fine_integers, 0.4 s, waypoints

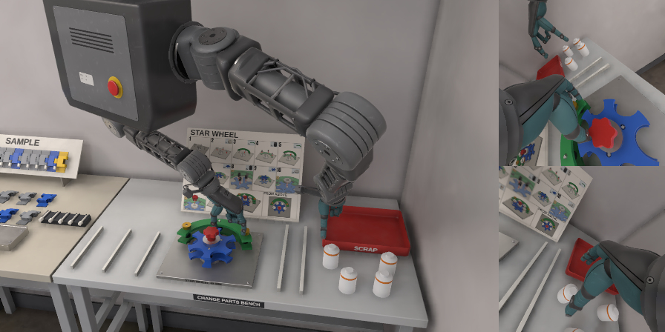R 300 -399 140, 0 0 -100, 94 34 0, 96, tips 15 -10 124, 24 103 125, 6 103 126, -10 40 66. L 165 -149 86, -1 5 -100, -48 88 4, 47, tips 9 -6 123, 16 -91 126, 6 -44 74, -10 -40 66. Base. Camera -622 -822 860, 70 53 -48, 60 -80 0
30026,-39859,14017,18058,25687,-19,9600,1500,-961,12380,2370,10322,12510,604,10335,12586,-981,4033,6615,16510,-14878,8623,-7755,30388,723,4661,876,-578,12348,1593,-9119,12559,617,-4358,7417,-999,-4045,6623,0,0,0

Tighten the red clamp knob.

29957,-39923,14026,18052,25693,-17,9590,1510,-916,12426,2365,10343,12555,608,10354,12585,-979,4033,6625,11673,-15071,8864,-7809,30423,661,3429,1720,-1402,12503,1493,-8219,12559,618,-4346,7340,-998,-4044,6630,17,-11,-1
